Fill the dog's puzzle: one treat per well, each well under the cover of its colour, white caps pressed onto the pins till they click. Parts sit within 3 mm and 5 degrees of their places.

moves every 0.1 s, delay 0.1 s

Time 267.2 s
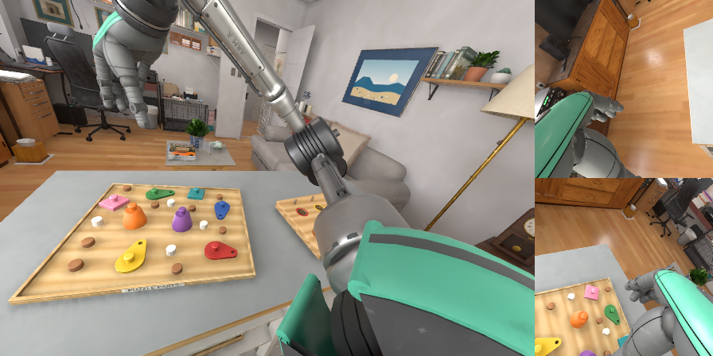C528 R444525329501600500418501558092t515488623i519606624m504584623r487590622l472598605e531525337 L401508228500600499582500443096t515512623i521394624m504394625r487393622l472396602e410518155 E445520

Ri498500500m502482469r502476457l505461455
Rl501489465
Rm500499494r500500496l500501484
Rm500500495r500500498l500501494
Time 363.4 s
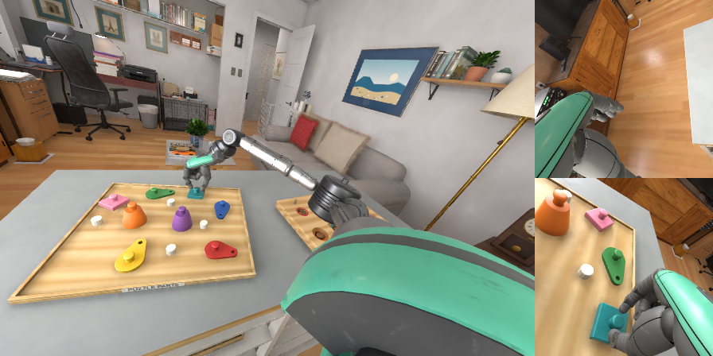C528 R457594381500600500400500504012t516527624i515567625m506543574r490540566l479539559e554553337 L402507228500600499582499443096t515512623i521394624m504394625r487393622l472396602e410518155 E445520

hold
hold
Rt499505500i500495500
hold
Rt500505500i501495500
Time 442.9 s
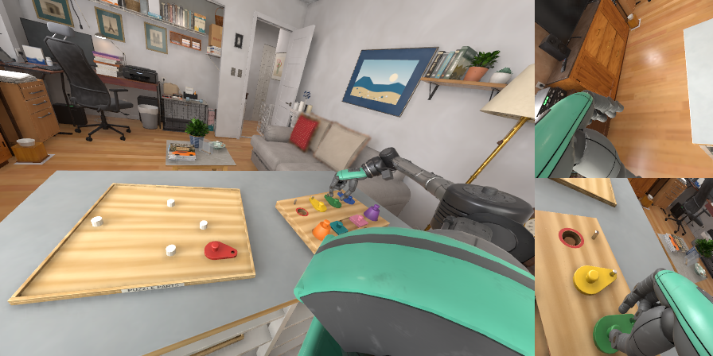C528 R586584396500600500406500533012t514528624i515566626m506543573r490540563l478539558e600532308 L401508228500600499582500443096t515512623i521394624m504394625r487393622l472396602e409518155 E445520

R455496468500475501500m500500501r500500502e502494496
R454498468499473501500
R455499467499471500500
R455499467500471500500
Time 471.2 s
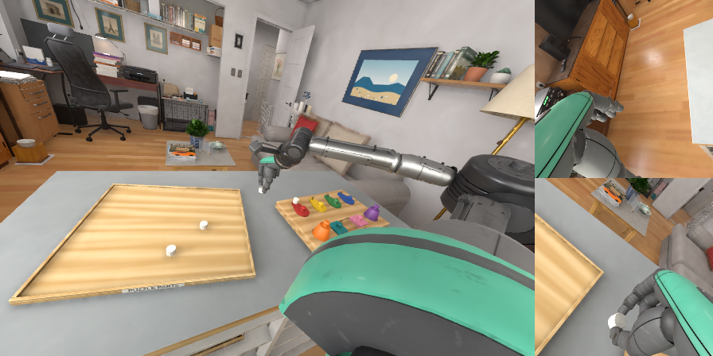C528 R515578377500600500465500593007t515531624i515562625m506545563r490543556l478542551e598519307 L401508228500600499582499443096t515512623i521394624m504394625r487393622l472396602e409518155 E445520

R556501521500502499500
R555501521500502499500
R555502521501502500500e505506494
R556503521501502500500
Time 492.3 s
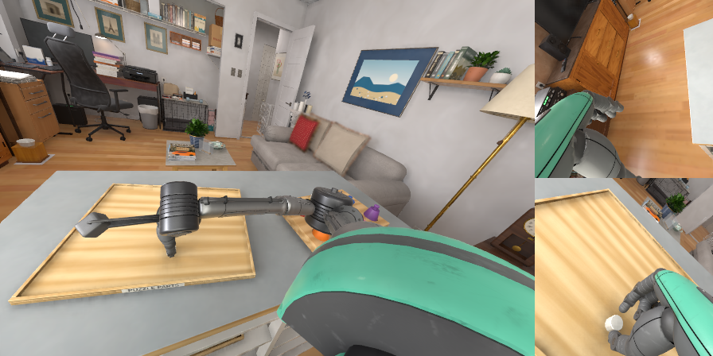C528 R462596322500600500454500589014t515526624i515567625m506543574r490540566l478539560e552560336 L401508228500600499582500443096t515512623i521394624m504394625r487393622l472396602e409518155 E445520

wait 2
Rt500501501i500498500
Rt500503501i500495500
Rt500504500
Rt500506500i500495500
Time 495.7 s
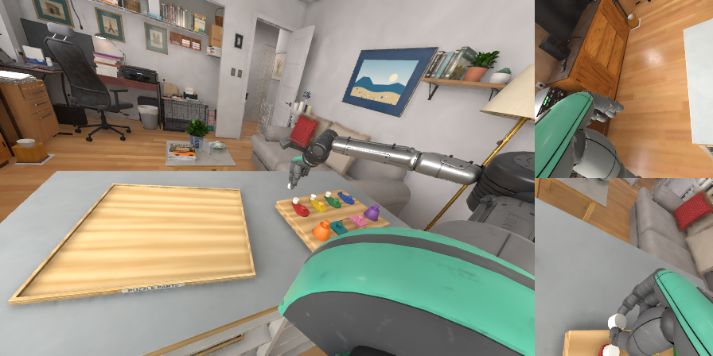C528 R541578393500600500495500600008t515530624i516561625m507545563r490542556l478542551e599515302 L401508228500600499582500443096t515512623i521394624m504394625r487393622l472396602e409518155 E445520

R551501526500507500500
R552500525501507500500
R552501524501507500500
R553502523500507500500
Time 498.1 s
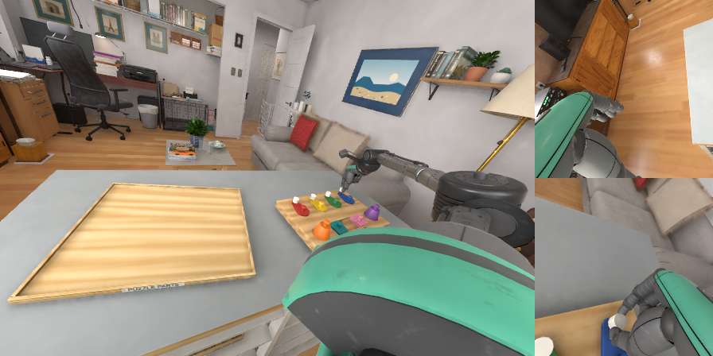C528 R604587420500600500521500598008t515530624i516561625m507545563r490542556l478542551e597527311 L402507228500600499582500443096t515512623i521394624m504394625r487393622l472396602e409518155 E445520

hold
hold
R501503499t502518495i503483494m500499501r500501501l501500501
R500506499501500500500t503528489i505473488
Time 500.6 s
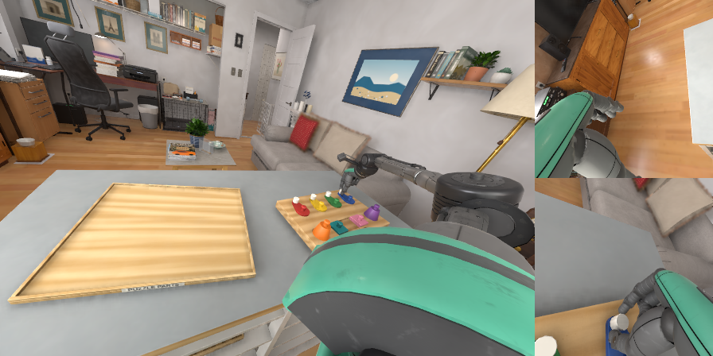C528 R604590420500600500521500598015t515526624i516566625m507545563r490542556l478541551e597527311 L402507228500600499582500443096t515512623i521394624m504394625r487393622l472396602e409518155 E445520

Rm500498508l501499504
Rr500500503
Ri500502500m500501505r500500502l501499503
R501499499r500500502
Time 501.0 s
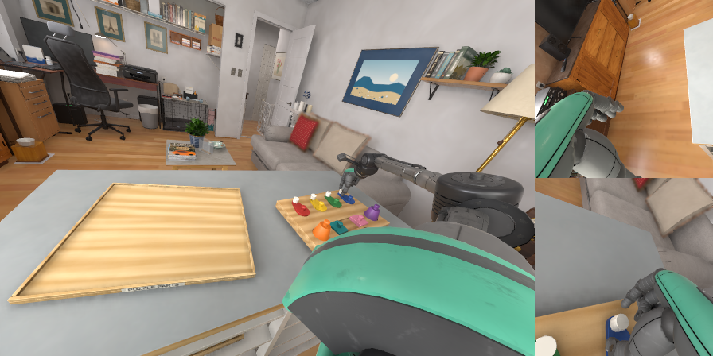C528 R604590420500600500521500598026t515517624i515575625m507542572r490540562l478540555e597527311 L402507228500600499582500443096t515512623i521394624m504394625r487393622l472396602e409518155 E445520

R501491499r500500502l501499503
R501481499r500500502
R501468497500496500500r500500502
R502459493500491500500l500501501
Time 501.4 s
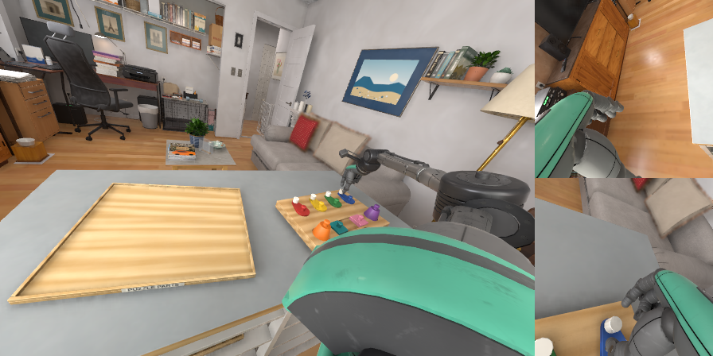C528 R604584420500600500521500598028t515517624i515576625m507543574r490540565l479538559e597527311 L402507228500600499582500443096t515512623i521394624m504394625r487393622l472396602e409518155 E445520

R503455486500485500500r500500501
R504457479500480500500
R505461473500477500500
R506464470500477500500
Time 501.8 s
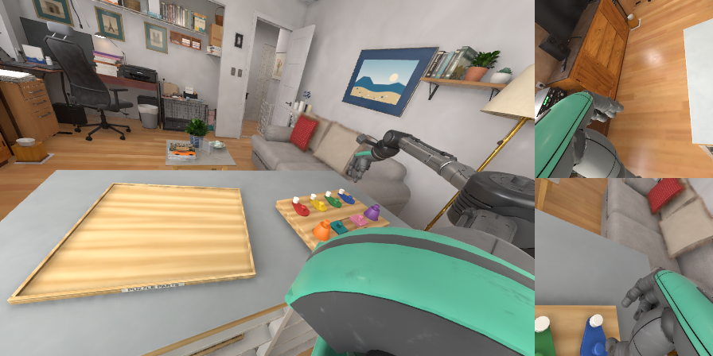C528 R605566414501600500498500600028t515517624i515577625m507543574r490540566l479539559e600524305 L402507228500600499582499443096t515512623i521394624m504394625r487393622l472396602e409518155 E445520

R506468468500480501500
R505472469499485501500
R504478476499491500500
R503485485499495500500
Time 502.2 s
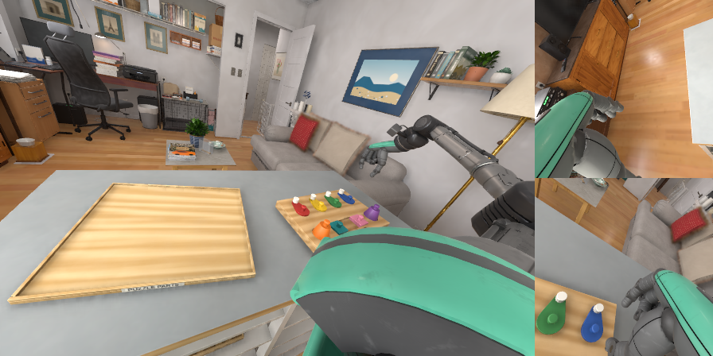C528 R607554403500600501474499597028t515517624i515577625m507543574r490540566l479539559e605524297 L402507228500600499582499443096t515512623i521394624m504394625r487393622l472396602e409518155 E445520

R502493494
R501499498
hold
hold
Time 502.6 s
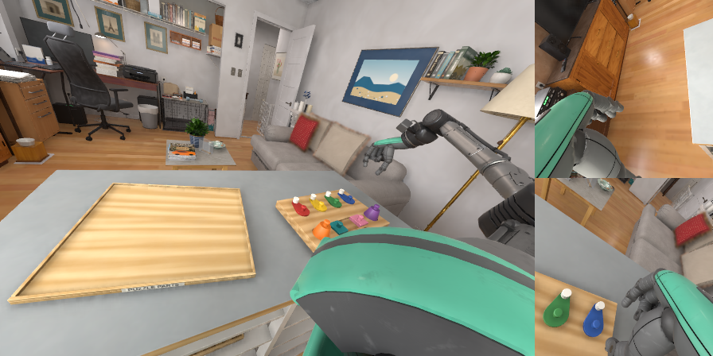C528 R608550399501600500470500595028t515517624i515577625m507543574r490540566l479539559e606523296 L402507228500600499582499443096t515512623i521394624m504394625r487393622l472396602e409518155 E445520

hold
hold
hold
hold
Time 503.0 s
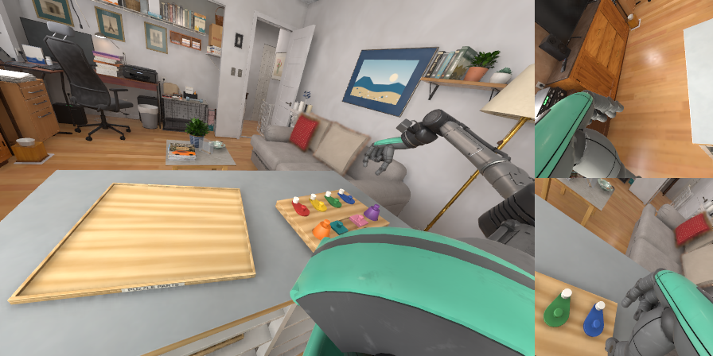C528 R608550399500600500470500595028t515517624i515577625m507543574r490540566l479539559e606523296 L402507228500600499582500443096t515512623i521394624m504394625r487393622l472396602e409518155 E445520

hold
hold
hold
hold
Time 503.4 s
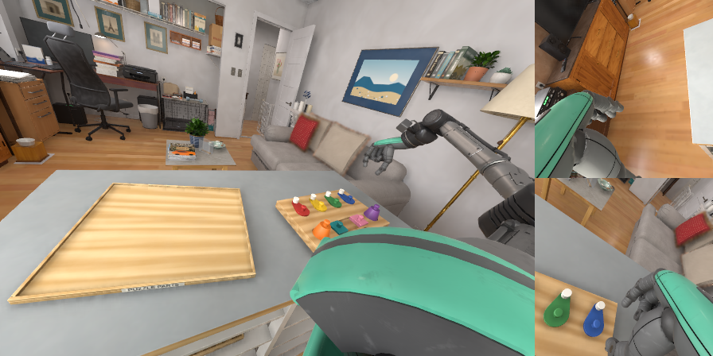C528 R608550399500600500470500595028t515517624i515577625m507543574r490540566l479539559e606523296 L402507228500600499582500443096t515512623i521394624m504394625r487393622l472396602e409518155 E445520

done
